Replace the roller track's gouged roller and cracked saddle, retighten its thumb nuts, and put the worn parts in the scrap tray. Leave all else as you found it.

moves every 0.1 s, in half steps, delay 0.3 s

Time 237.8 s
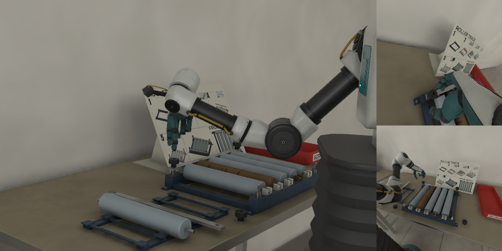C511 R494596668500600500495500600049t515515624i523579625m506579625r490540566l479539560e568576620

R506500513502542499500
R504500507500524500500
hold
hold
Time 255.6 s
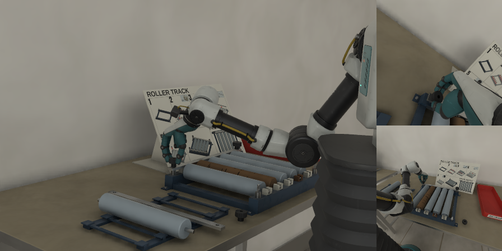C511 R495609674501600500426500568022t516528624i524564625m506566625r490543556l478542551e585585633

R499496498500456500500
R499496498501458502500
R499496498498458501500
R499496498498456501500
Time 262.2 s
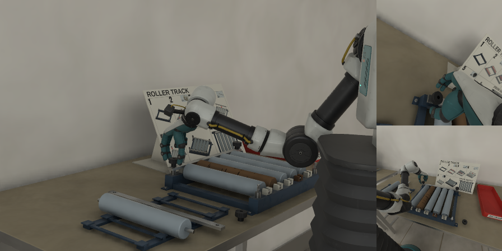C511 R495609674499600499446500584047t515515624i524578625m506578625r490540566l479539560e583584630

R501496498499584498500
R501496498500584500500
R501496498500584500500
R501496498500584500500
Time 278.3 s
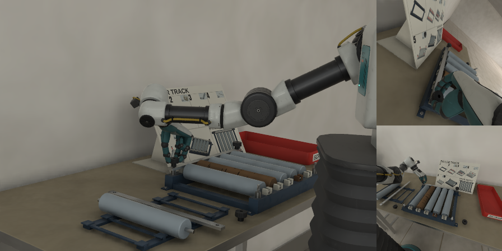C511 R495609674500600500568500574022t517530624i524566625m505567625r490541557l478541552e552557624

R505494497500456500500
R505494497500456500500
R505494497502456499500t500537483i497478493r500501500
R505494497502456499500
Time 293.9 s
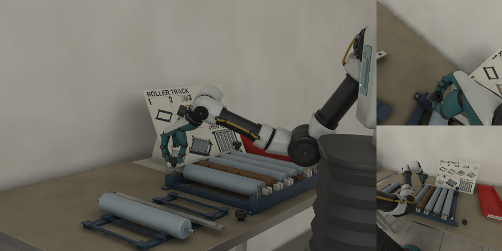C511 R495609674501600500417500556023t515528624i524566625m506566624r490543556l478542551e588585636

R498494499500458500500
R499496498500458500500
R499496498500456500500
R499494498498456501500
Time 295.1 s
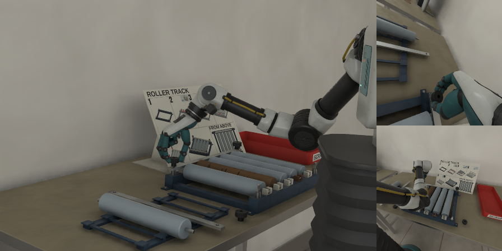C511 R495608674500600501403500474023t515528624i524565625m507566624r490543556l478542551e591577654

R499496496500456500500
R499494496498456501500
R499494496498458501500
R499494496500456500500
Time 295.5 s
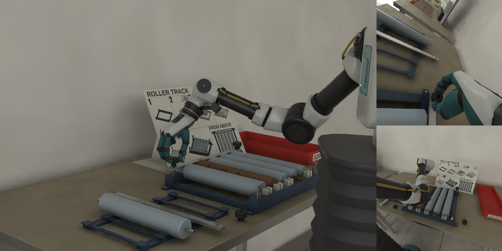C511 R495608674500600501415500448023t515528624i524565625m507566624r490543556l478542551e586572656

R499494496500456500500
R498494494499458498500
R498494494499472498500
hold
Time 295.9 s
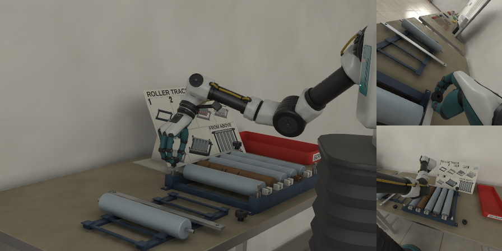C511 R495608674500600500433500426023t515528624i524565625m507566624r490543556l478542551e579567657

hold
hold
R499494496500484500500
R499494496500470500500
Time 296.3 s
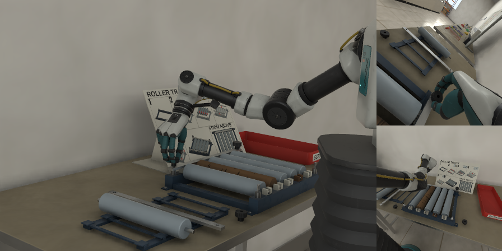C511 R495608674500600500449500414023t516528624i524565625m507566624r490543556l478542551e572563655

R498494494500466500500
R498494494500474500500
R498494494500484500500
hold
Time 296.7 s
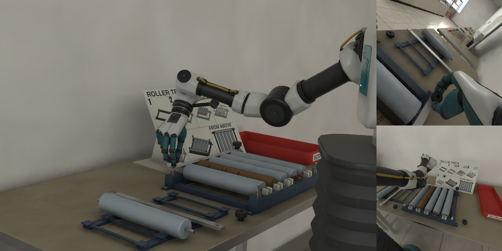C511 R495608674500600500457500410022t516528624i524565625m507566624r490543556l478542551e569560655

hold
hold
Rt500521493i499490497m499492497
Rt501500500i500499500m500499500
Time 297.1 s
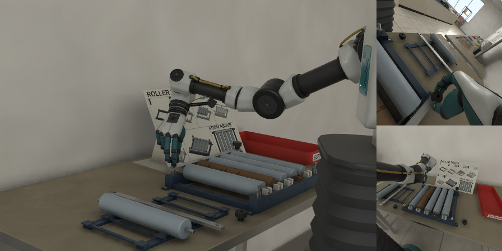C511 R495608674500600500469500405022t516528624i524565625m507566624r490543556l478542551e564555653

Rt500498500i500502500m500502500
Rt499496500i499504500m501504500
R503496495t498491499i499510499m500512500r500499502l500499501
Rt498489500i500511500m500510501r501497503l500499503
Rt498492500i500507500r500498506l500499503
Rt499498500r500499504l501498505
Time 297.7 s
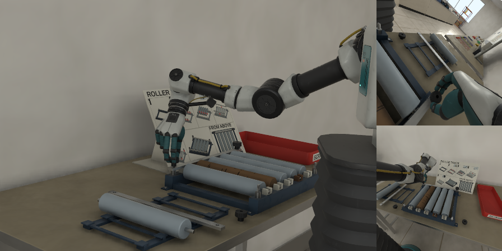C511 R494608674499600500469500405029t517524624i524568625m507567624r490543556l478542551e564555653

Rr500500503l500500503
Rr500500502l500501503
R503496497500510500500r500500502l500500502
R502496499500524500500r500500502l500500502
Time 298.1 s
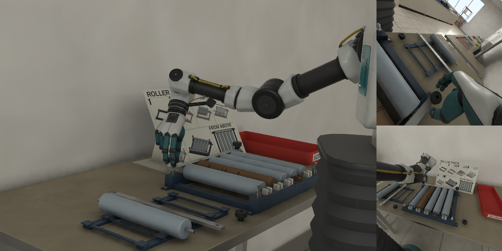C511 R495608673500600500469500405048t515514624i524578625m507577625r490540561l478540555e564555653

R504498499500544500500r500500502
R504498499500564500500r500500502l501500501
R505496497500578500500l501499501
R503494495500582500500
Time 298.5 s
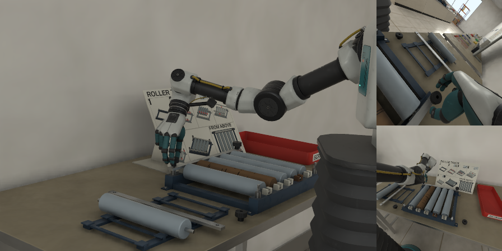C511 R495608674500600500462500407047t515515624i524578625m507577625r490540564l478540558e567558654

R503496495500584500500
R501498496499584502500
R501498496499584502500
R501498496500584500500
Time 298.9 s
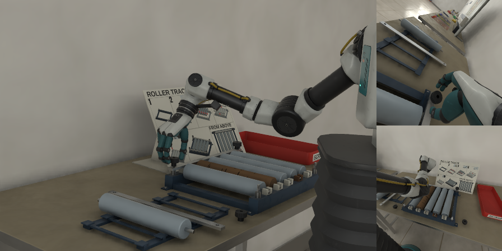C511 R495608674501600501425501434047t515515624i524578625m507577625r490540566l479539559e582569657

R501496498500584500500
R501496498500584500500
R501496498502584499500
R501498498502584499500
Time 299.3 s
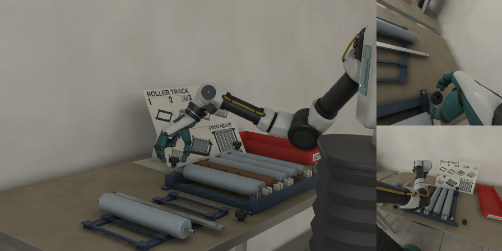C511 R495608674500600500401500483047t515515624i524578625m507577625r490540566l479539559e591578653

R501498498502584499500
R501498498499584498500
R499498498499584498500
R499498498501584498500
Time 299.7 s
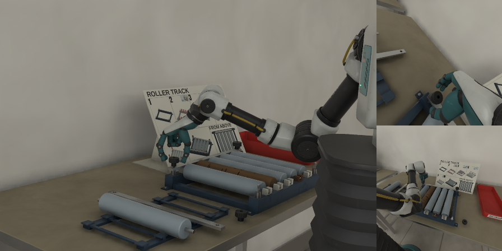C511 R495608674500600500407500537047t515515624i524578625m507577625r490540566l479539559e591584642

R501498498501584498500
R501496496501584498500
R501496498499584498500
R501496498499586498500
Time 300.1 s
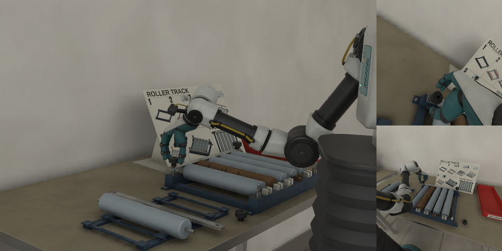C511 R495608674499600499441500581047t515515624i524578625m507577625r490540566l479539559e583584630

R501496498499584498500
R501496498501584498500
R501496498502584499500
R503496497502584499500
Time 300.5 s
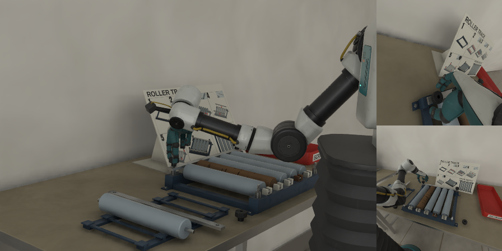C511 R495608674500600499492501600047t515515624i524578625m507577625r490540566l479539559e572579624

R503496497500574500500
R503494497500560500500
R504494499500542500500
hold
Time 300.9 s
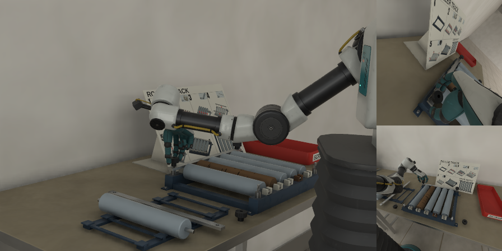C511 R495608674500600500546500589047t515515624i524578625m507577625r490540566l479539559e559567623

hold
hold
Rt500505500i500495500m500495500
hold
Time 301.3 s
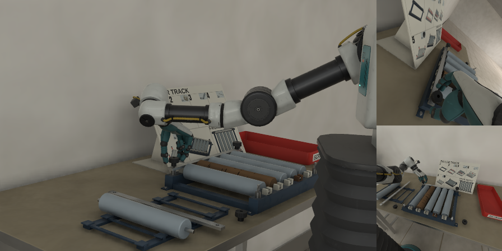C511 R495608674500600500570500571047t515515624i524578625m507577625r490540566l479539559e552556625

Ri500495500m500495500
R501496498t500504500i500495500m500495500
Ri500496500m500495500
Rt500503500i500495500m500495500
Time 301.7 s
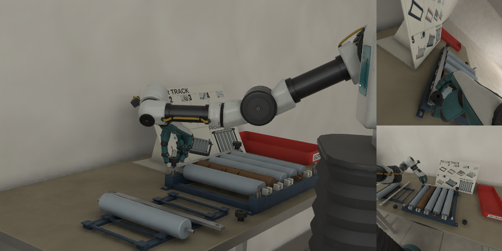C511 R495608674500600500570500571039t515519624i524573625m507573625r490540566l479539559e552556625

Rt500503500i500495500m500498500
Rt500503500i500495500m499500500
Rt500503501i500501500
Rt500504501i500501500
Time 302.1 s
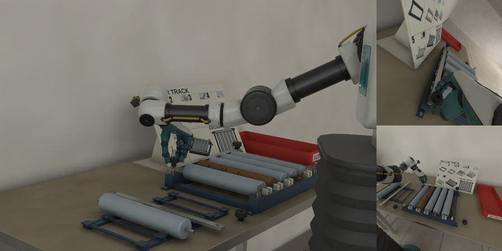C511 R495608674500600500570500571030t515523624i524568625m507568626r490540566l479539559e552556625

Rt500504500
Rt500506500
Rt500509498i499495499m500495499
Rt502524492i498487496m500487495r500501498l500500498
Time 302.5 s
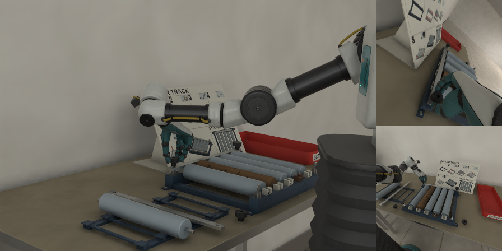C511 R495608674500600500570500571027t515526625i524568626m506569626r490540566l479539559e552556625

Rt504537483i497479493m500480491r500500497
Rt505540480i497478492m500480490r500500497l501500497
Ri497478492m499480491r500500497
Rr500500497l501501498
Rr500500497l500500498
Rm500480491r500500497l500500498
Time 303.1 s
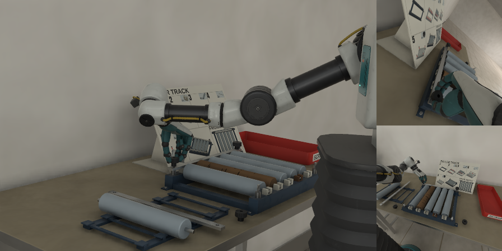C511 R495608673500600500570500572022t516529624i524567625m507567625r490540563l479539557e552556624

hold
Rt504539481r500501497l500501498
R504496499500496500500
R504494499500488500500
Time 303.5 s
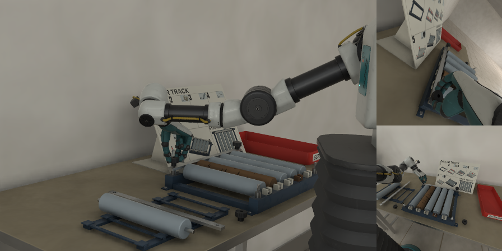C511 R495608673500600500570500572022t516530624i524567625m505567625r490540559l479540554e552556624

R504494499500478500500r500501499l500501498
R504494499500468500500
R504494499500460500500
R502494499501456502500r499502499
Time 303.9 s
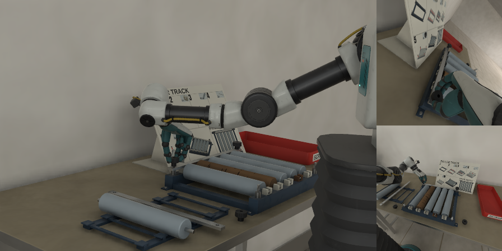C511 R495608673500600500566500575022t516530624i524567625m505567625r490541557l479541552e552557624

R502494499501454502500
R502494499500456500500
R502494499502456499500
R502494499502456499500
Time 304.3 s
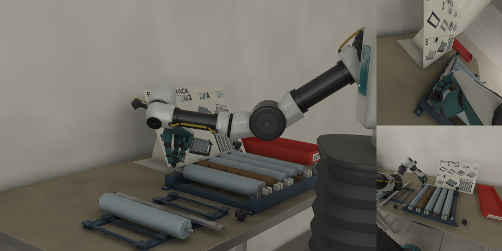C511 R495608673500600500546500589022t516529624i524567625m505567625r490542556l478541551e558566623

R502494499501456502500
R502494499501456502500
R502494499501456502500
R500494500500454500500
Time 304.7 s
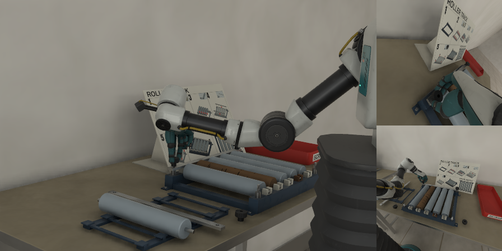C511 R495608673501600500518500598022t516529624i524567625m505567625r490543556l478541551e565573623

R500494500500454500500
R500494500501456502500
R500494500501456502500
R500494500501456502500
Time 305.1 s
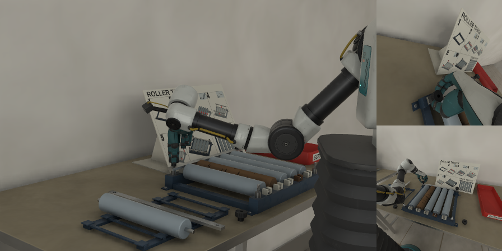C511 R495608673501600500489500599022t516529624i524566625m505567625r490543556l478541551e571578624

R500494500500456500500
R500494500500456500500
R500494500501456502500
R500494500501456502500
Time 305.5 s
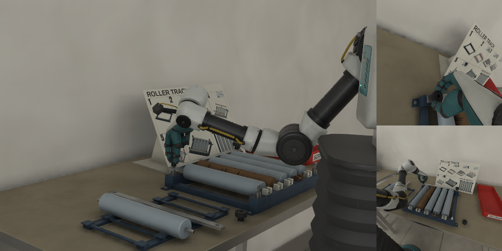C511 R495608673500600500462500592022t516529624i524566625m505566625r490543556l478541551e577582626

R498492499501456502500t503540480m500481492
R498492499500456500500
R498492499501456502500
R498492499501456502500
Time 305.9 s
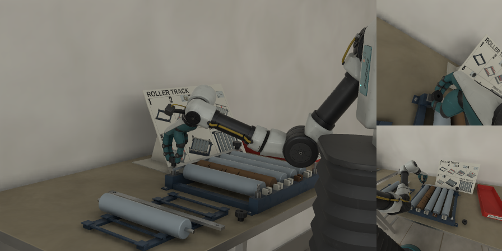C511 R495608673500600500437500578022t516529624i524566625m505566625r490543556l478541551e583584630

R499494498501454502500
R499494498498454501500
R499494498498456501500
R498494499498456501500
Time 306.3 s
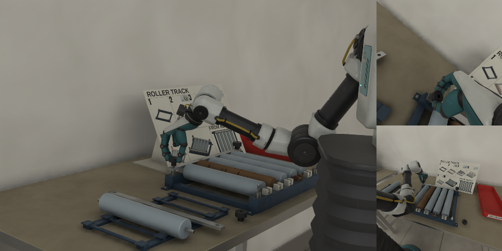C511 R495608673501600500418500557022t515529624i524566625m505566625r490543556l478541551e587585635

R498494499501456502500
R498494499501456502500
R498494499501456502500
R498494499499456502500
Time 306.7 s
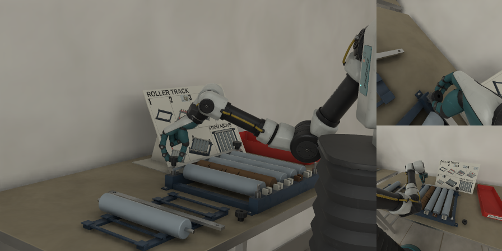C511 R495608674501600500405501531022t515529624i524566625m505566625r490543556l478541551e590583643

R498494499499456502500
R497494497499456502500
R497494497501456502500
R497494497500456500500
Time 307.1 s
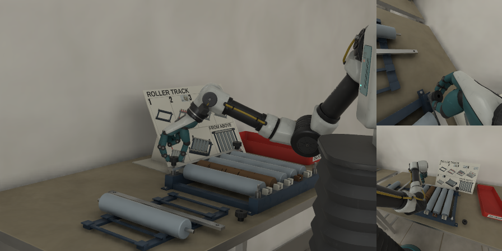C511 R495608674501600500400501503022t515529624i524566625m505566625r490543556l478541551e592581649

R497494497498456501500
R497494497498456501500
R497494497499456502500
R497492497499456502500
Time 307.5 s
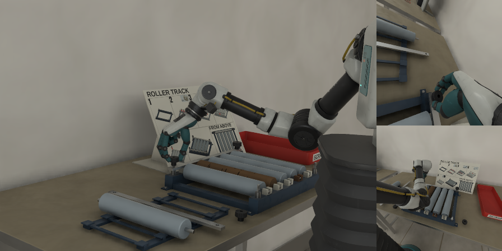C511 R495608674501600501403501474022t515529624i524566625m505567625r490543556l478541551e591577654

R497492497499456502500
R497494497500456500500
R499494496500456500500
R498494494498456501500
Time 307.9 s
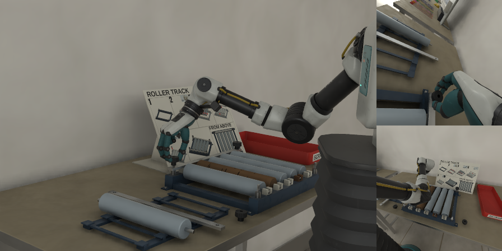C511 R495608674500600500415500448022t515529624i524566625m505567625r490543556l478541551e587573657

R498494494499456502500
R498494494499456502500
R498492494500464500500
R498492494500480500500
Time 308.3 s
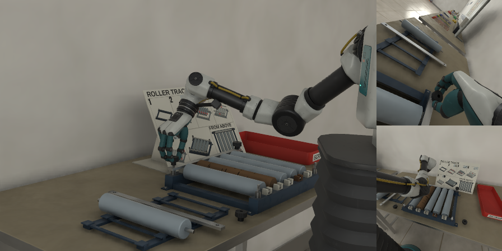C511 R495607674501600500433500426022t515530624i524566625m505567625r490543556l478541551e580568657

hold
hold
R500494494498484501500
R498494494498468501500
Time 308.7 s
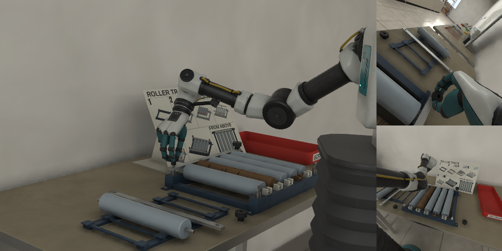C511 R495607674500600500448501414022t515530624i524566625m505567625r490543556l478541551e573563656

R498494494500464500500
R498494494500472500500
R500494494
hold
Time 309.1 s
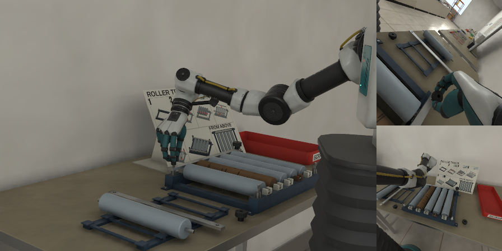C511 R495607674500600500459500409022t514530624i524566625m505567625r490543556l478541551e569560655

R500494494501498502500
hold
hold
R500488494
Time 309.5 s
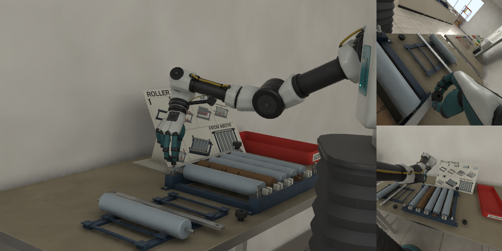C511 R495607674501600500468500405022t514530624i524566625m505567625r490543556l478541551e565555654

R503482495
R503472495
R500468494
R493468489500508500500
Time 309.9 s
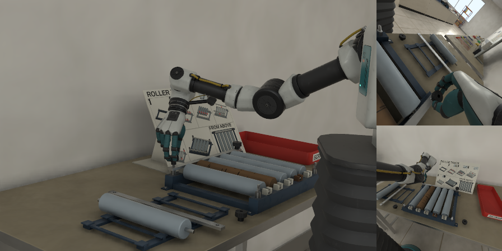C511 R495606674500600501468501405022t514530624i524566625m505567625r490543556l478541551e565555654

R485472481498516501500
R473484470498526501500
R465496462500532500500
R458504458500534500500t505539481i497478492m501480490
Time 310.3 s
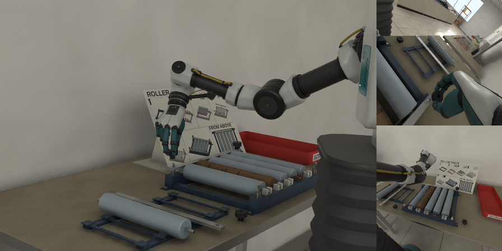C511 R494601673500600500466500406021t514530624i524566625m505567625r490543556l478541551e565556654

R458506458500536500500
R461512461500534500500
R466520466500532500500
R471530470501526502500
